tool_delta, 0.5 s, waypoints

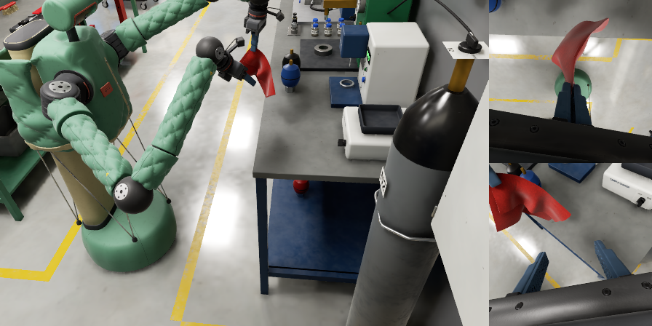R -33 643 1222, 48 73 49, 70 2 -72, 71. L 5 616 1418, -13 99 4, -32 -1 -95, 2. Camera 1813, -3 65 76, 100 5 0

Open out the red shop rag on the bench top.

R537520516507514491482 L567521454485488429498
